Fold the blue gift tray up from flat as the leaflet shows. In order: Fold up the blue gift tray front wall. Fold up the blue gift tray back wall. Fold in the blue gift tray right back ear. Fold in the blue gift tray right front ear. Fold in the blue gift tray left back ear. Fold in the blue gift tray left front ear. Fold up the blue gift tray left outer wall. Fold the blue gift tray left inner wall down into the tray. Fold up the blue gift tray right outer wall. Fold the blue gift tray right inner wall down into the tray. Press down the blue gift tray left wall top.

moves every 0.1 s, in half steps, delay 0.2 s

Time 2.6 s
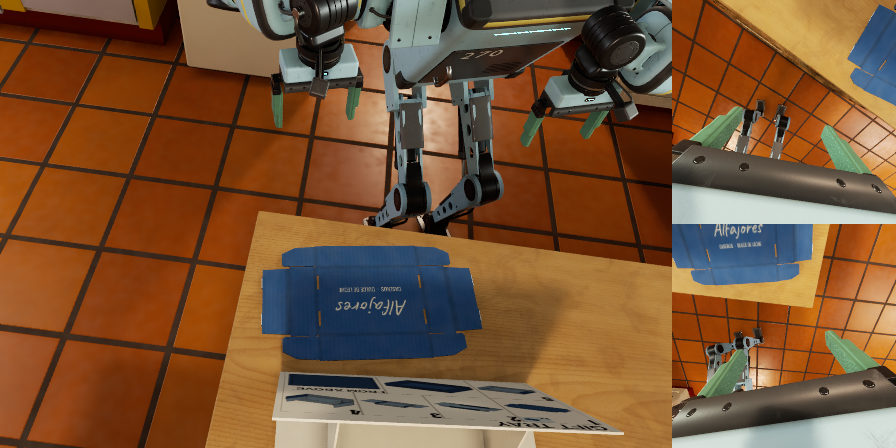C555 R506672422500600500403500476110e468650481 L614682430500600500403500476110e683655453

hold
B500499500
B501496499
B503492497
B505487495
B506483494
B507479494
B509476493
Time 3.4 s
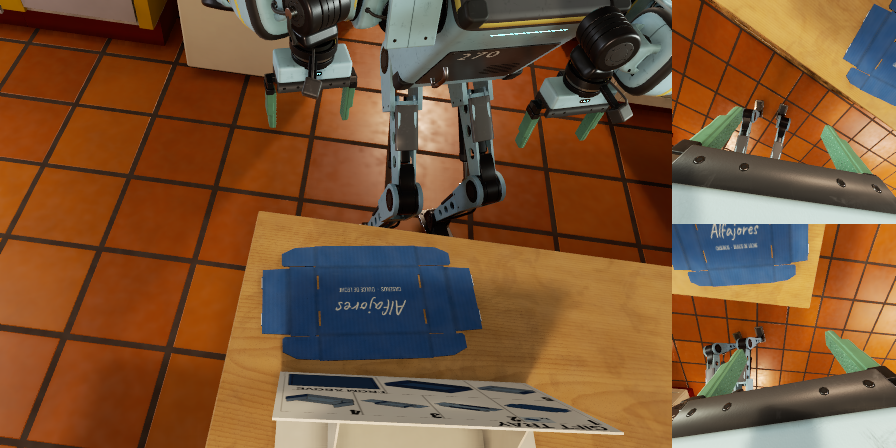C555 R502672421499600500403499477110e465650480 L611682428500600500403500477110e679655451

B510473491
B511470490
B511467489
B512465489
B513464488
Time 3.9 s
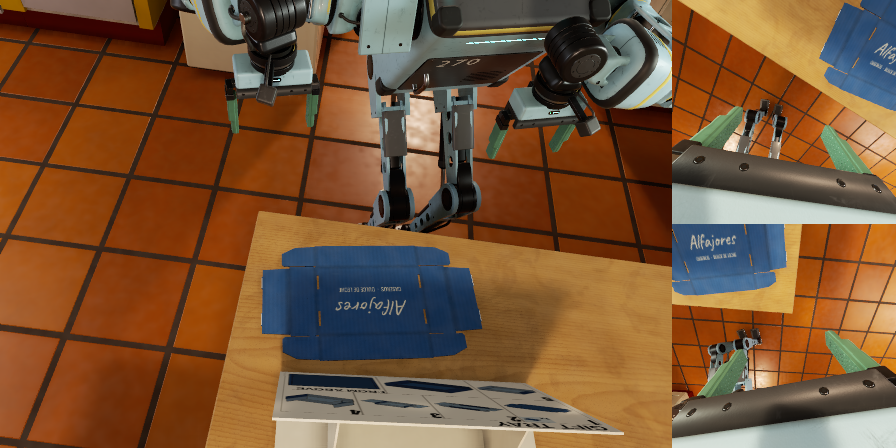C555 R487672416499600500402499480110e452650477 L595682420500600500402500480110e665655441

B513463488
B513462487
B514461487
B514462487
B513462488
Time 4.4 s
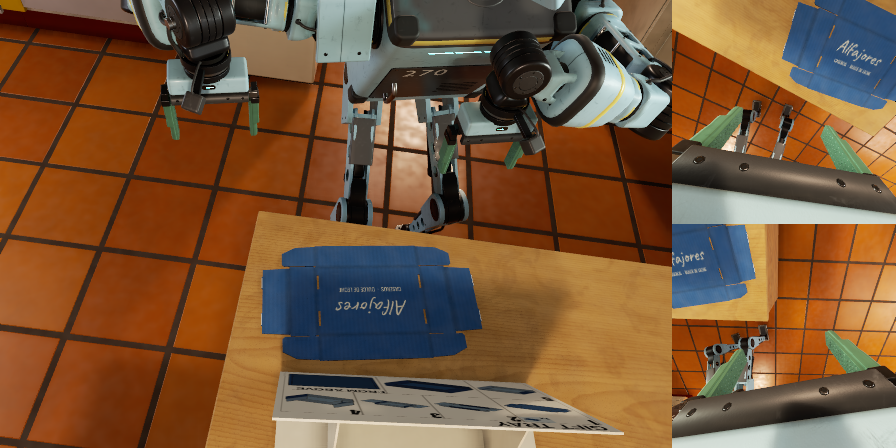C555 R464672411500600500401500484110e431650472 L572682410500600500401500484110e643655427

B513463488
B512464489
B512467489
B511469490
B510472490
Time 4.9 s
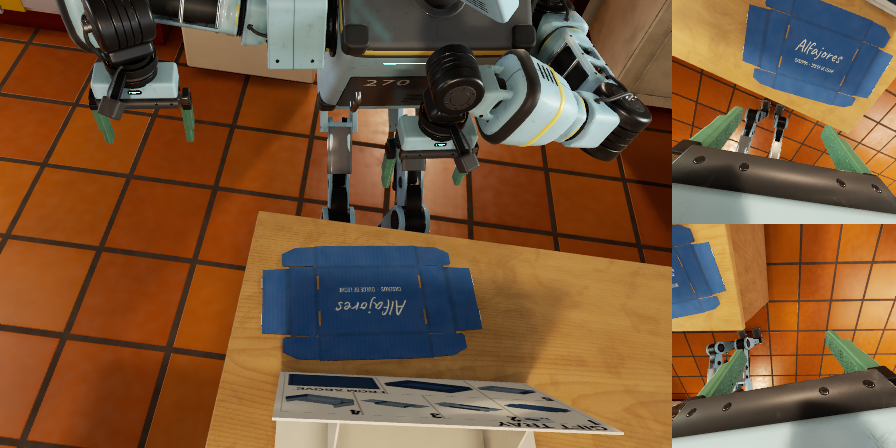C555 R440672406500600500401500489110e410650469 L548682400500600500401500489110e620655414

B509475492
B508478493
B506482494
B505486495
B504490497
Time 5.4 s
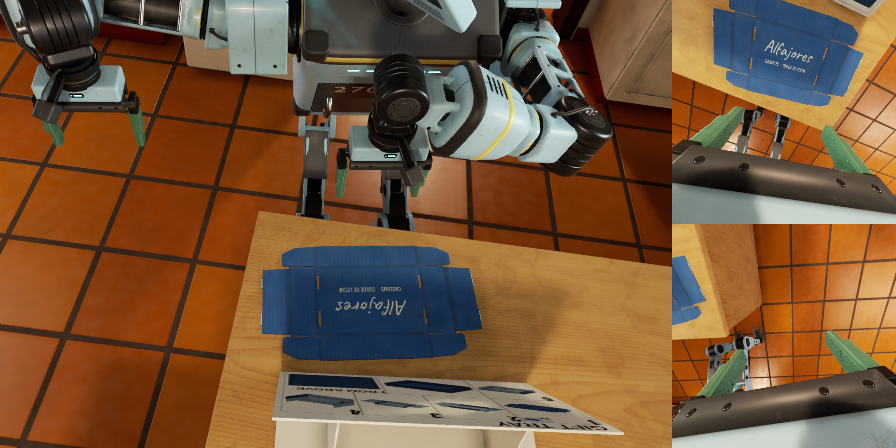C555 R422672403500600500400500492110e395650467 L531682393500600500400500492110e602655405

B502494498
hold
hold
hold
hold
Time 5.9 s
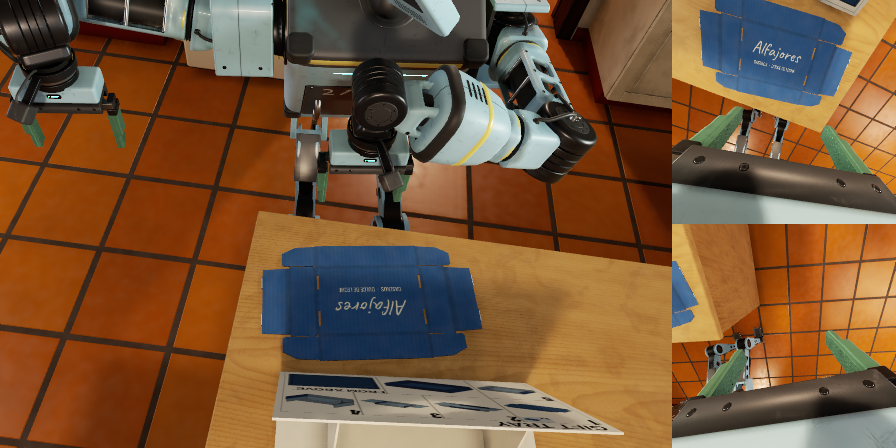C555 R417672402500600500400500493110e390650467 L525682391500600500400500493110e597655402

hold
hold
hold
hold
E511503
E537510
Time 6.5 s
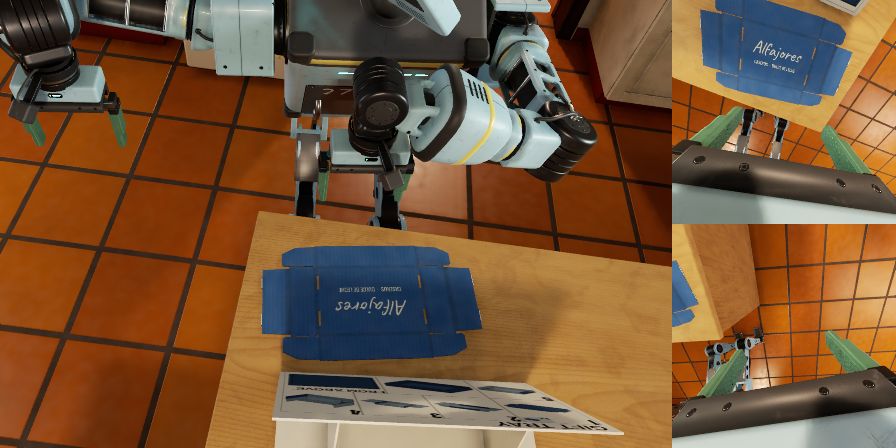C555 R417672402500600500400500493110e390650467 L525682391500600500400500493110e597655402

E571519
E603528
E625534
E631536
E620533
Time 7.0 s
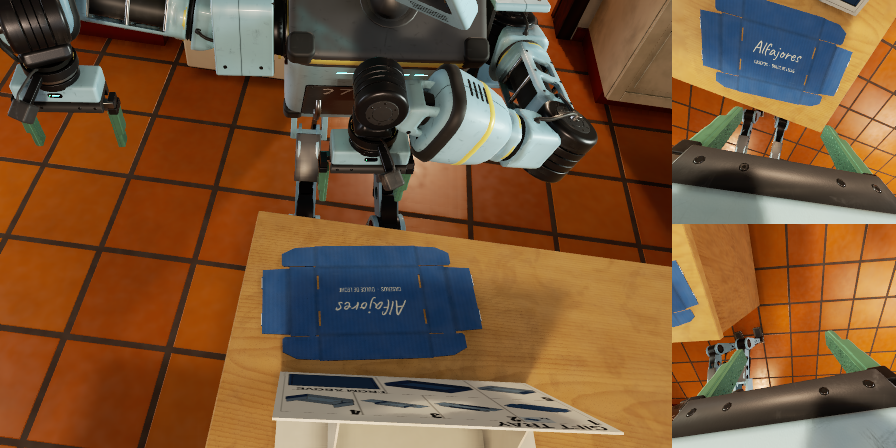C555 R417672402500600500400500493110e390650467 L525682391500600500400500493110e597655402

E593526
E557516
hold
hold
hold
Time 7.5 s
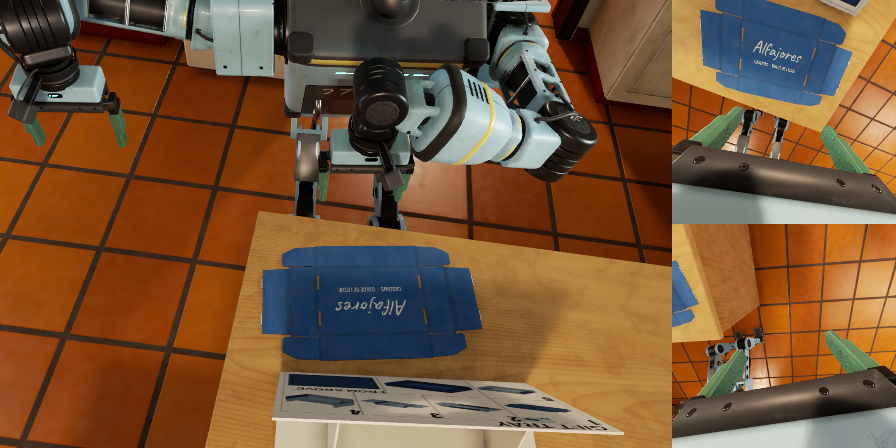C555 R417672402500600500400500493110e390650467 L525682391500600500400500493110e597655402

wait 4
L498500502
L496502504504500502500
L492502510506500506500
L487504513510498510500e506500500
L481504521513498513500
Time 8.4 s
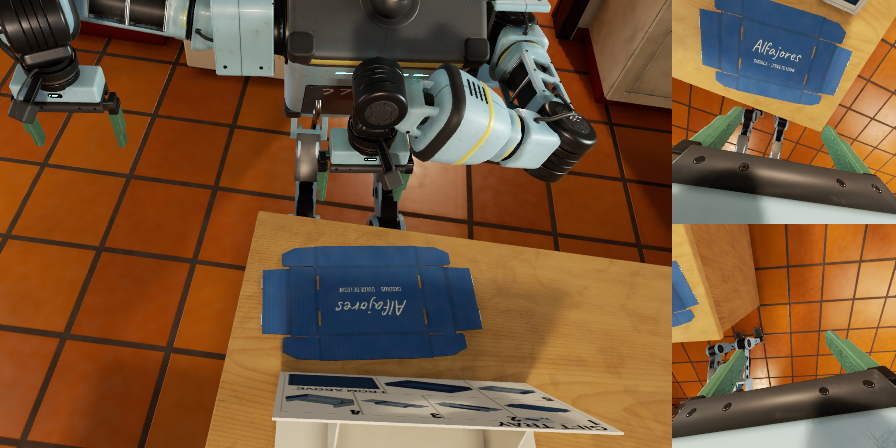C555 R417672402500600500400500493110e390650467 L524682392499600501400499493110e597655402

L477502525517496515500e508504498
L473500531521496519500e510504498
L470498535523494521500e514506499
L466494540527492523500e512510499
L462484544533490526500e514510499
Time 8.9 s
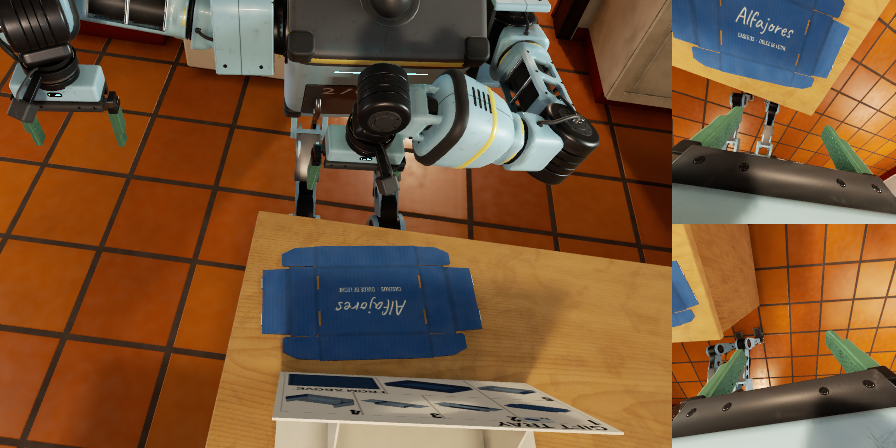C555 R417672402500600500400499493110e390650467 L519683397486598514401487490110e598656402

L460478546537488528500e516512499
L458472546541486530500e516514499
L456458546547484530500e516512499
L458450542551480530500e518516499
L460440534555476529500e518518499
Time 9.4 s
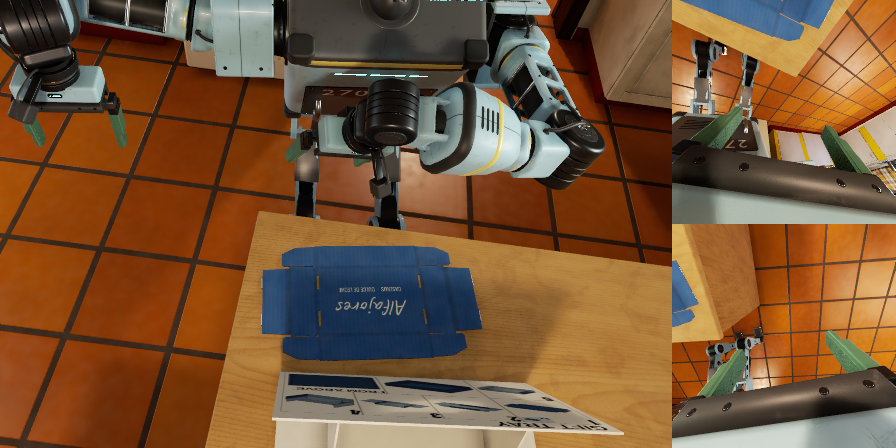C555 R417672402500600500400500493110e390650467 L509678409461584538409469473110e602659402

L461426526559474529500e522514501
L463424512565472527500e524520501
L466414496569468525500e522520501
L471412479573466521500e522522501
L478414461577464520500e524522501
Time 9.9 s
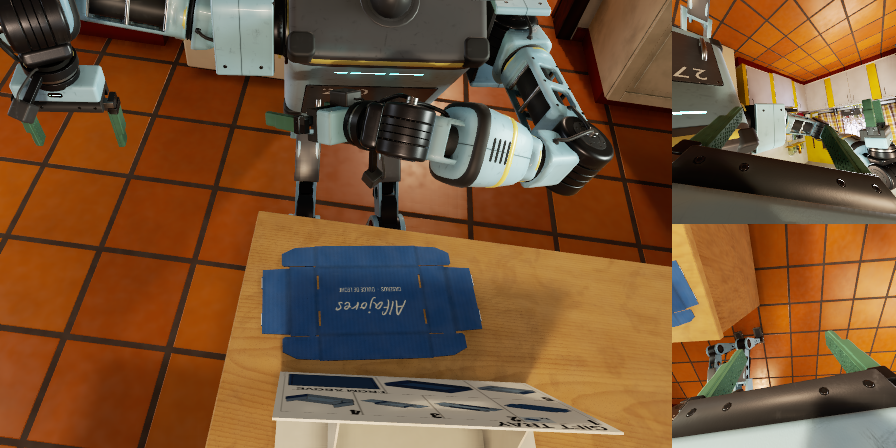C555 R417672402500600500400500493110e390650467 L498661417431542559428470438110e607662402

L485420441579464518500e526522503
L490428421581464514500e524520503
L496442404586462512500e522522503
L503466388588462508500e526524505
L510484380590462504500
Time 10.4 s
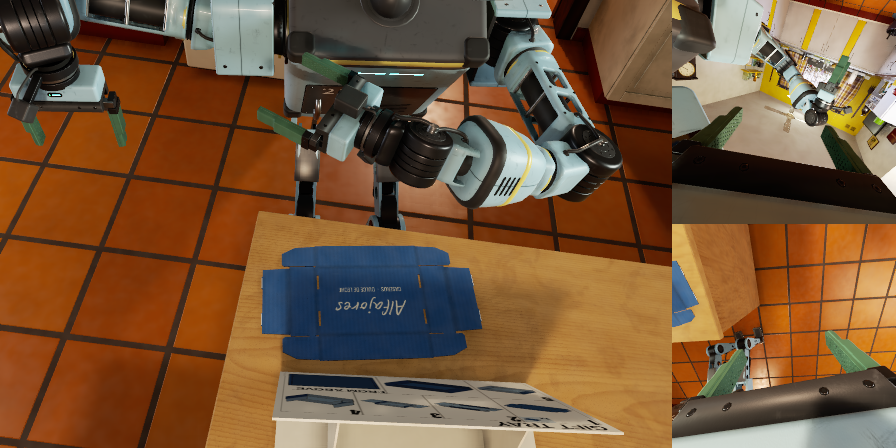C555 R417672402499600500400499493110e390650467 L493639404410489543456516412110e613667402

L516512375590462500500
L522536377590464498500
L530560379592464494500
L535582392593466490500e526512507
L538602406589468488500
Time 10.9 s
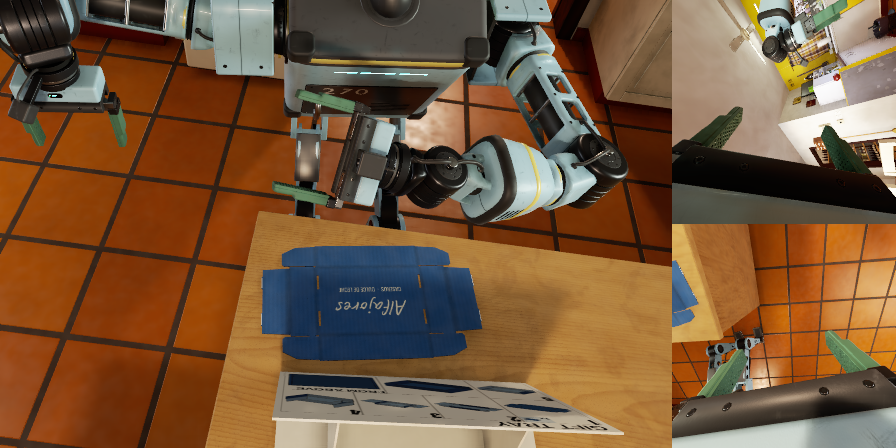C555 R417672402500600500400500493110e390650467 L497638373405471490481579442110e619673404

L544624420593468484500
L551628438589468484500e524516509
L554622460581472484500e520516509
L557620477575474481500
L558614491569474481500e520510509
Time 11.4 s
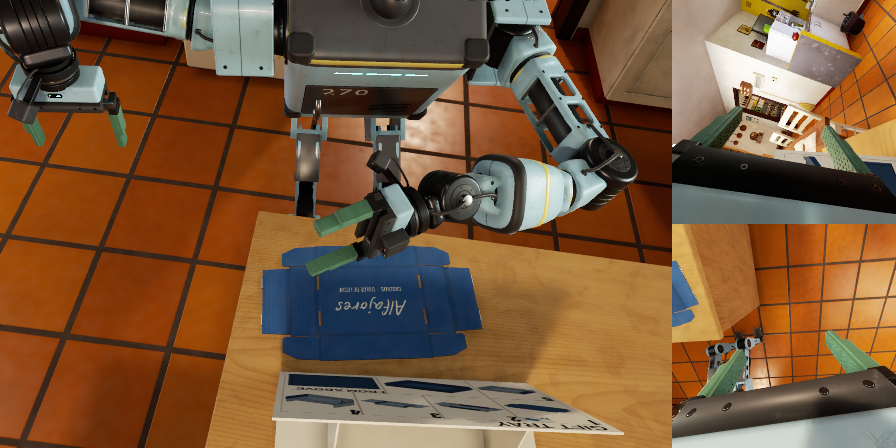C555 R417672402500600500400500493110e390650467 L508665350413506451497598517110e625677406

L560608505565476481500
L559600519561480481500e518512509
L561590529557482479500
L556582537555484479500e514510507
L554572543551486480500
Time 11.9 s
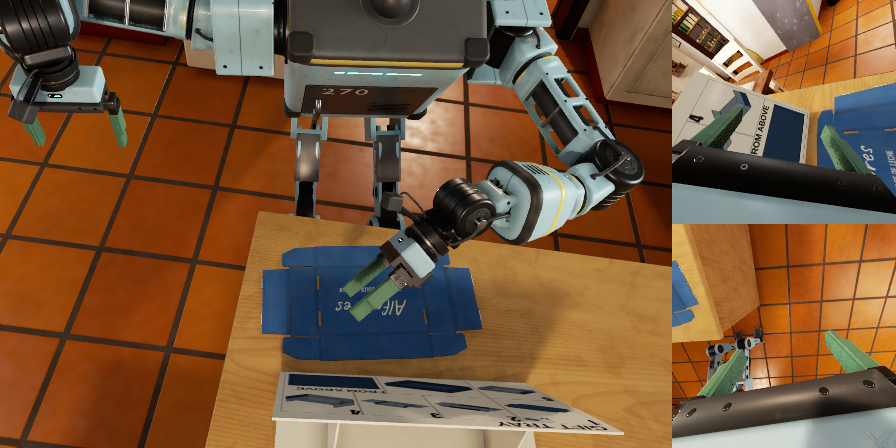C555 R417672402500600500400500493110e390650467 L524695350429551451499568573110e631681409

L550562546545488482500
L546552546541490482500
L542544544537492484500e508508506
L540536542535492486500
L534528540529494487500
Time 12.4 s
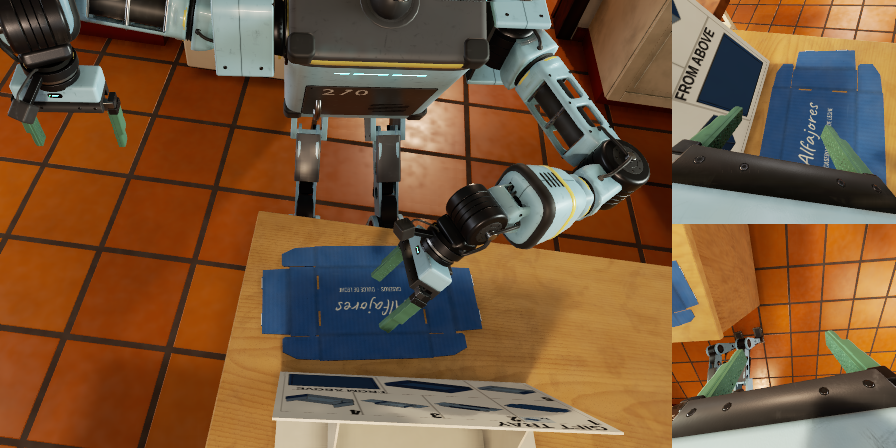C555 R417672402500600500400500493110e390650467 L538713362445579473497530595110e635682411

L528522535525496489500
L523516529520498491500
L519512523516498493500
L513508517510500494500
L508504510506500496500
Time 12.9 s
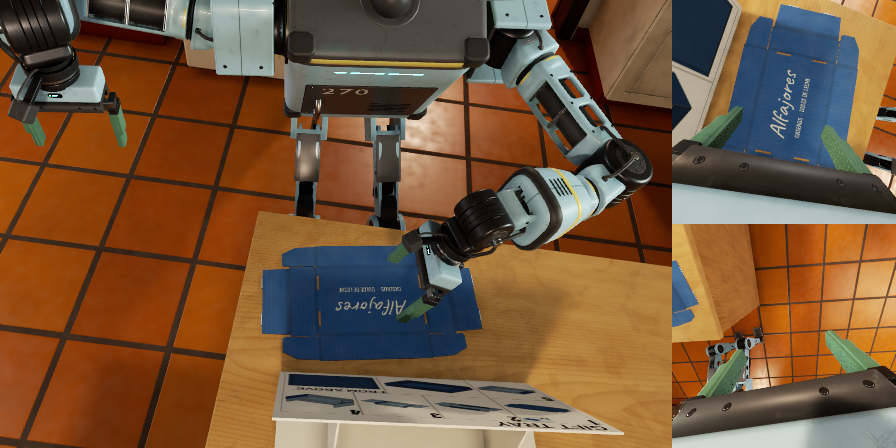C555 R417672402500600500400500493110e390650467 L546720372455589493494505600110e637683413

hold
L500500500
hold
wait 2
R500504500
R500510498500500498500
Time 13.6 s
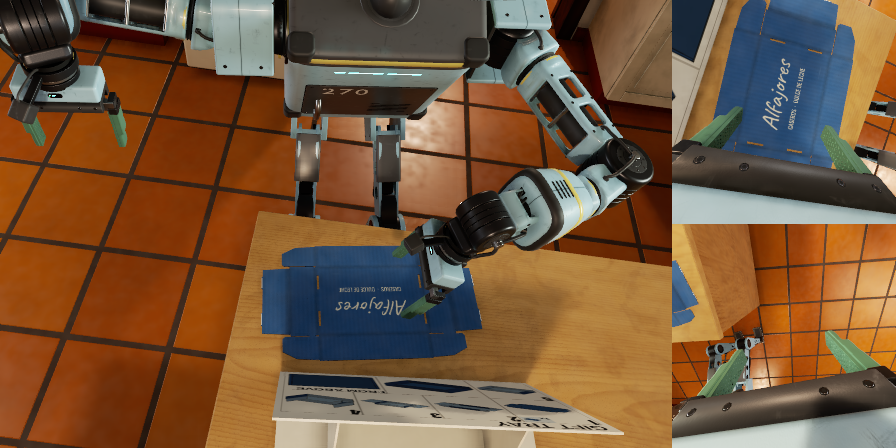C555 R417672402500600500400500493110e390650467 L548721374458591498493499600110e638683413

R500516498500498494500
R498522496500498492500e496522500
R500530494500498492500
R504536492498496490500e494534498
R509542488499496488500 Le498506500
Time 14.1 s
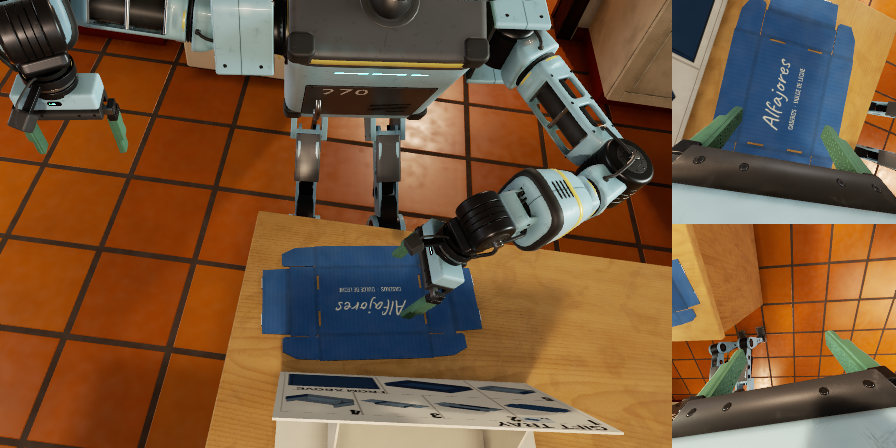C555 R417676401504600500400504492110e390654466 L548721374458591498493499600110e638683413

R515548485501494486500
R523556483501490484500
R529554479499488484500e499558478
R539558474499486482500e503560472
R553558470499484482500
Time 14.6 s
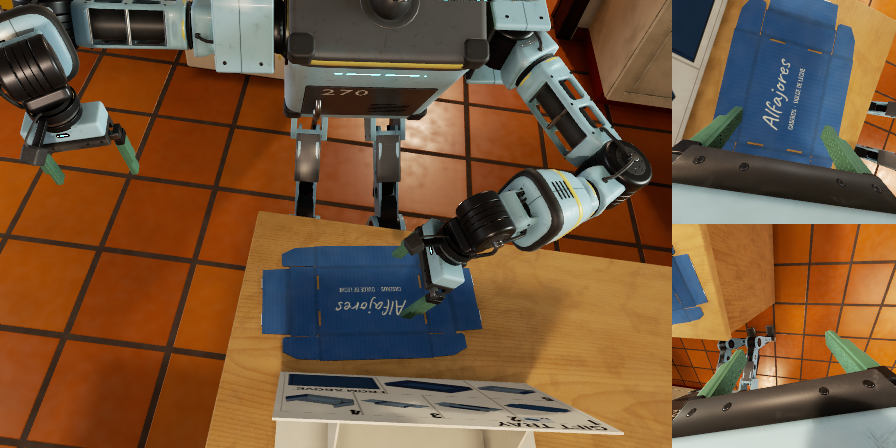C555 R421689398517599501402516486110e388665464 L548721374458591498493499600110e638684413

R566560467499480484500e512562457
R576554463497476484500e516554451
R588550464497474484500e523552445
R600546465495470486500e529548437
R610538467495468488500e535540432
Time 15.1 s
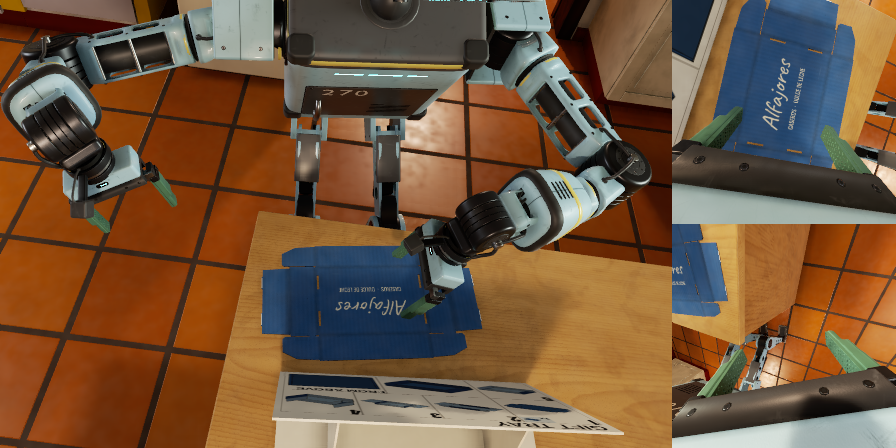C555 R438704390531595504410531468110e391681453 L548721374458591498493499600110e638685413

R618532469492464490500e542534424
R623524476492462492500e548524422
R627520482490462496500e552514420
R627512488488460497500e556502421
R622510496488460499500e560494423
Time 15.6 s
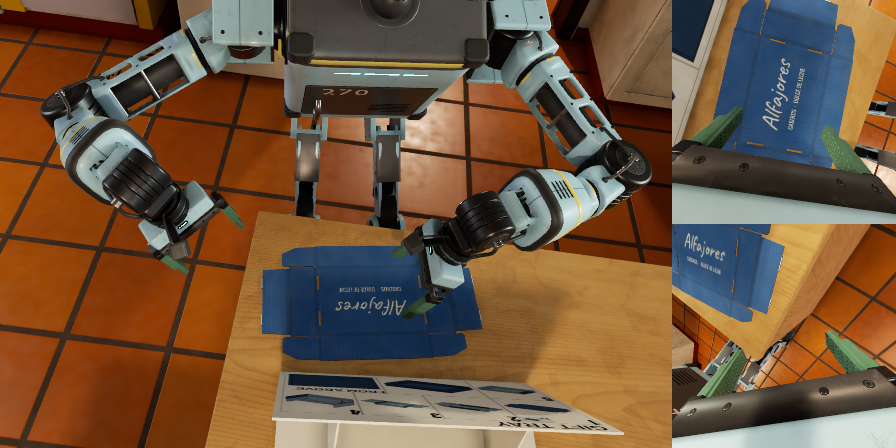C555 R469713382538592511429536440110e402692434 L548721374458591498493500600110e637684413

R618506503488460503500e561486427
R612506509486460505500e563478429
R603506515486460507500e563470435
R591506518486462509500e563464443
R579506520485464511500e562458449
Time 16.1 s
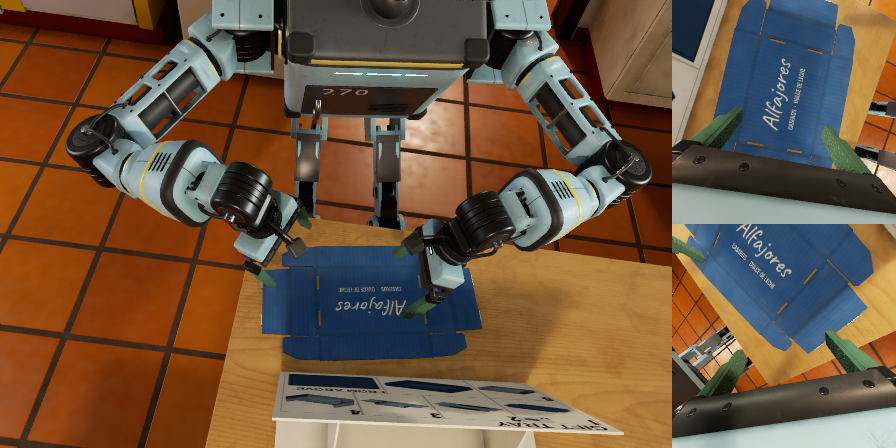C555 R501716383530594513456526414110e419689414 L548721374458591498493499600110e637684413

R569508521485466513500e560458457
R559510519485468513500e558458463
R549510518485470513500e554456468
R537512516487474513500e549460474
R531510513487478513500e543460480
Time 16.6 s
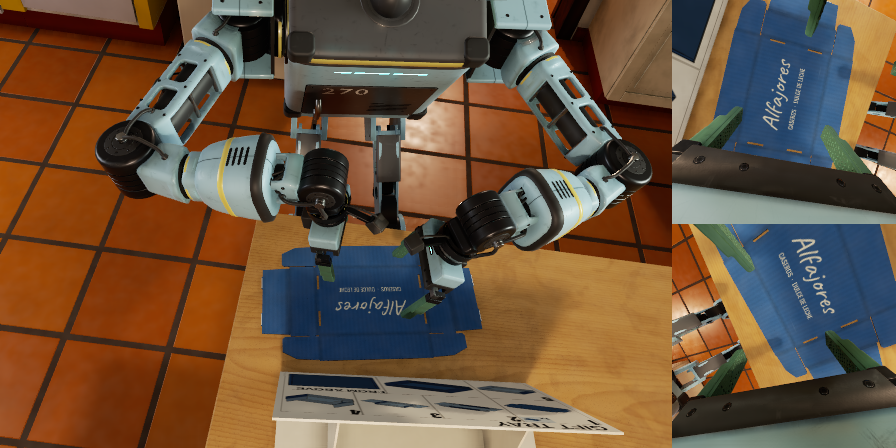C555 R520718389515599508485510402110e436679401 L548721374458591498493499600110e637684413

R524510511489482512500e539466486
R518508509490484510500e533470489
R512508507492486508500
R508506504494490508500e518482495
R506504502496494506500
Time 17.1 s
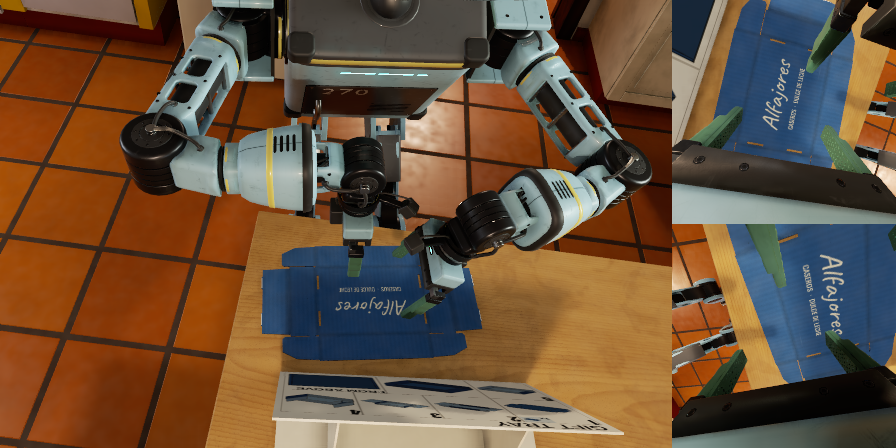C555 R527721392503600498503498400110e447669396 L548721374458591498493499600110e637684413

hold
hold
hold
R500502500500500500495 L500502500500500500487
R500508500500500500490 L500506500500500500473
R500514500 L500514500
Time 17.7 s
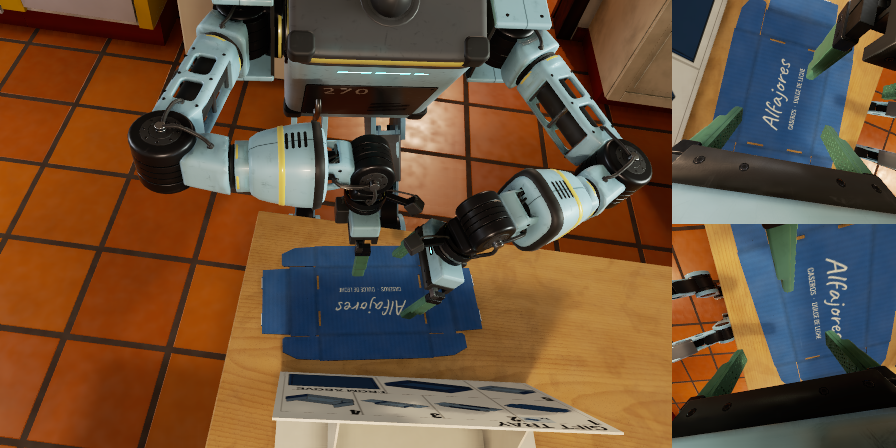C555 R528721392500600496507496400110e451666395 L548721374458591498493499600110e637684413

R498518498500500500495 L500518500500500500477
R498522498 L500524500
R498526500502500500495 L500528500500500500487
R500528500 L500528500
R500526498500500500495e500506500 L500524498498500498486
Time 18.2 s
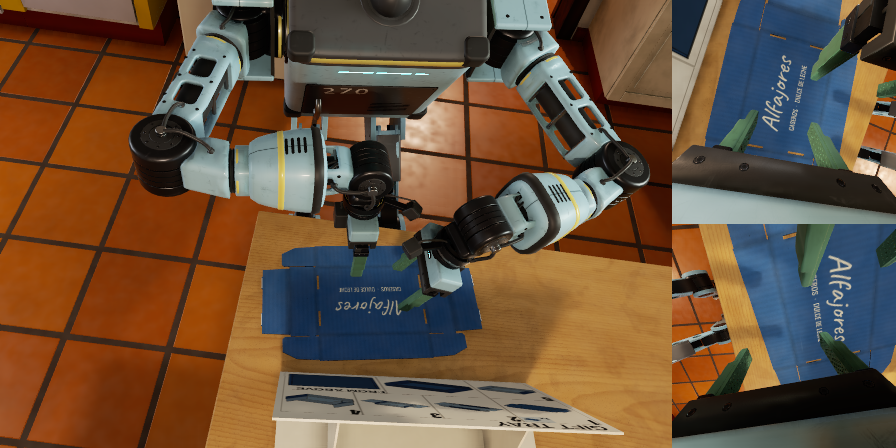C555 R528725392500600496507496400095e451669395 L548725374458591498493499600070e637686413

R502522498 L498522498
R500518498500498500495 L498520500500500500487
R500516500 L500516500
R500510500 L502508500
R502504500
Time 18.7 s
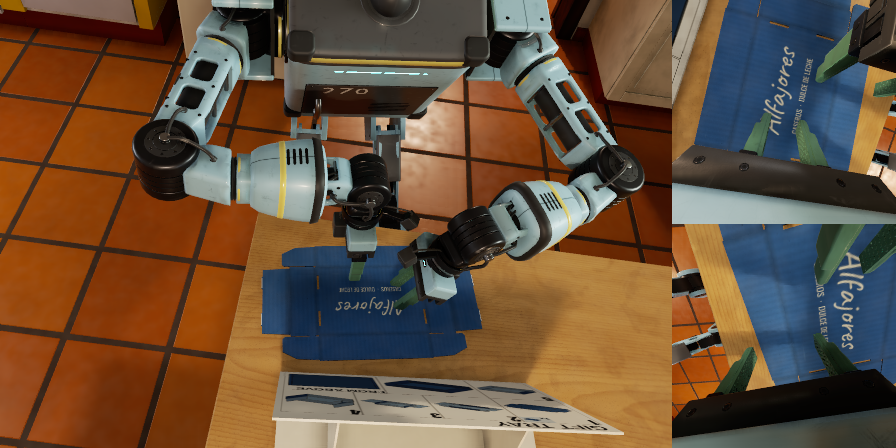C555 R528732392500600497507497400080e451671395 L548731374458591497493500600030e637689414

hold
hold
hold
L500504500
L500510500
L500514500
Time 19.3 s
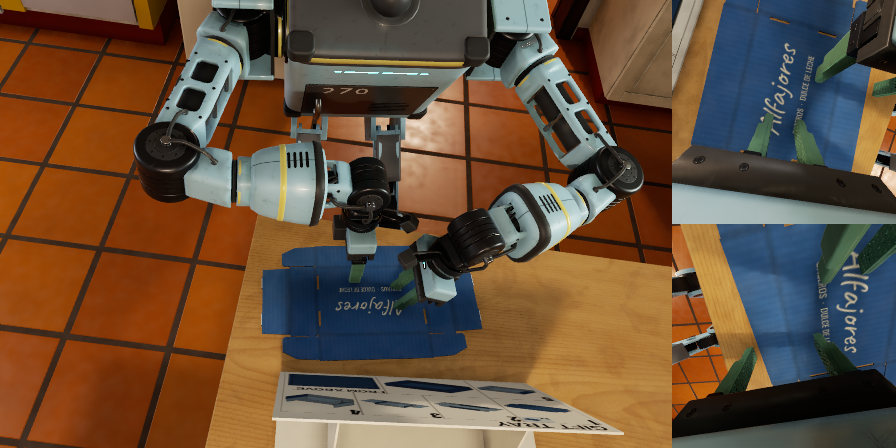C555 R528733392500600497508497400080e451672395 L548732374458591497493500600030e637690414

L500514500
L500516500
hold
hold
L500518500
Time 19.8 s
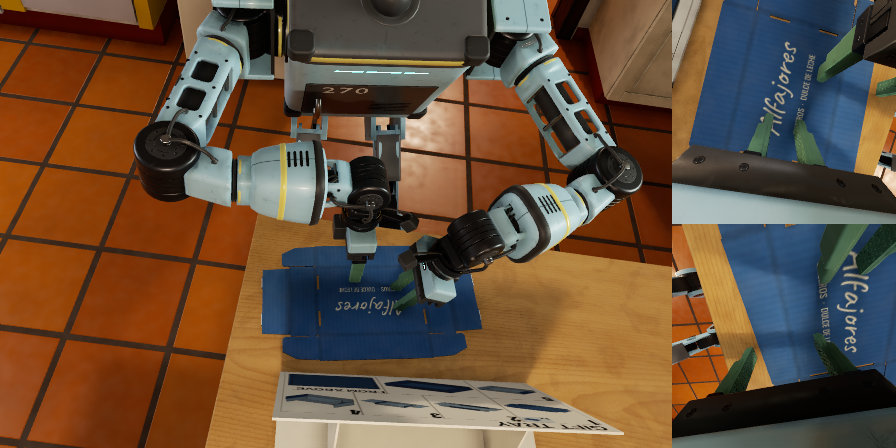C555 R528733392500600497508497400080e451672395 L548733374458591497493500600030e637690415

hold
L500516500
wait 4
R500502498
R500504498
R500508498
R500508498
R498508500
R500508500
